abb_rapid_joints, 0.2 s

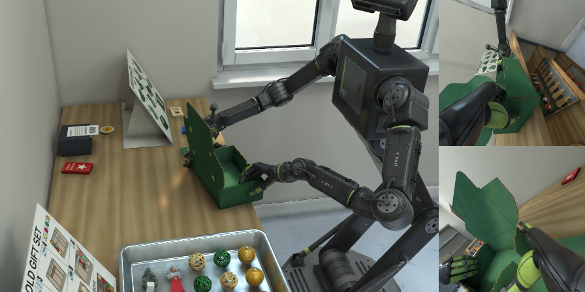R joints 35 30 -40 51 138 -63 -22, 525 -131 861, -31 94 -14, 95 31 0, 96, tips 15 -35 108, 27 143 97, 4 139 115, -18 145 97, -38 124 85. L joints 31 49 -64 120 21 -32 -11, 438 82 851, 62 -5 -78, -17 97 -20, 6, tips 15 -37 125, 21 -57 125, 3 -58 126, -13 -75 122, -29 -55 108. Torso joints 443. Base. Camera 805 1357 1791, -17 -85 -51, -98 19 2
T_ROB_R: MoveAbsJ [34.7,30.3,-39.9,51.2,137.9,-63.0,-22.1], vmax, fine, tool0;
T_ROB_R: g_MoveTo 96.0;
T_ROB_R: Set_thumb [15.0,-35.4,107.8];
T_ROB_R: Set_index [26.8,143.3,97.0];
T_ROB_R: Set_middle [4.1,138.8,115.3];
T_ROB_R: Set_ring [-17.6,144.9,97.2];
T_ROB_R: Set_little [-38.5,123.5,84.8];
T_ROB_L: MoveAbsJ [30.9,49.3,-64.1,119.5,21.1,-32.2,-11.3], vmax, fine, tool0;
T_ROB_L: g_MoveTo 5.5;
T_ROB_L: Set_thumb [14.6,-37.1,125.5];
T_ROB_L: Set_index [21.2,-57.2,125.1];
T_ROB_L: Set_middle [3.4,-58.1,126.5];
T_ROB_L: Set_ring [-12.6,-74.6,122.1];
T_ROB_L: Set_little [-29.4,-54.9,108.3];
Set_torso [442.9];
Set_base [0.0,0.0,0.0];

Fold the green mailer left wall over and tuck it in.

T_ROB_R: MoveAbsJ [34.7,30.2,-39.9,51.1,137.9,-62.9,-22.1], vmax, fine, tool0;
T_ROB_R: Set_thumb [14.8,-35.1,108.1];
T_ROB_R: Set_index [26.9,143.3,97.1];
T_ROB_R: Set_middle [4.1,139.2,115.0];
T_ROB_R: Set_ring [-17.8,144.7,97.2];
T_ROB_R: Set_little [-38.8,124.3,84.0];
T_ROB_L: MoveAbsJ [30.8,49.2,-64.8,117.9,22.3,-31.4,-11.2], vmax, fine, tool0;
T_ROB_L: g_MoveTo 0.4;
T_ROB_L: Set_thumb [17.9,-49.2,121.9];
T_ROB_L: Set_index [21.0,-53.5,123.8];
T_ROB_L: Set_middle [4.3,-52.0,123.7];
T_ROB_L: Set_ring [-12.6,-74.7,122.0];
T_ROB_L: Set_little [-23.9,-49.0,106.2];
